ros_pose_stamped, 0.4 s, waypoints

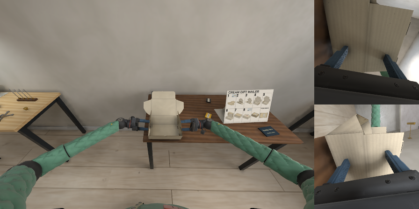R 650 -195 102, 0 99 -12, 1 12 99, 90. L 653 75 102, -1 -99 -12, 0 -12 99, 90. Base. Head 0 41. Camera 146 -1 778, 75 0 -67, 0 -100 0
right_pose: {position: {x: 0.6496, y: -0.1951, z: 0.1022}, orientation: {x: -0.001, y: -0.747, z: -0.664, w: 0.003}}
right_gripper: {position: 0.0895}
left_pose: {position: {x: 0.6533, y: 0.0746, z: 0.1022}, orientation: {x: 0.749, y: -0.002, z: -0.002, w: 0.662}}
left_gripper: {position: 0.0899}
base: {forward: 0.0000, left: 0.0000, turn_left: 0.000}
head: {pan: 0.000, tilt: 0.721}

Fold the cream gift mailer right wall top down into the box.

right_pose: {position: {x: 0.6496, y: -0.1935, z: 0.1095}, orientation: {x: -0.002, y: -0.746, z: -0.666, w: 0.003}}
right_gripper: {position: 0.0995}
left_pose: {position: {x: 0.6531, y: 0.0731, z: 0.1100}, orientation: {x: 0.749, y: -0.002, z: -0.001, w: 0.663}}
left_gripper: {position: 0.0999}
head: {pan: 0.008, tilt: 0.722}
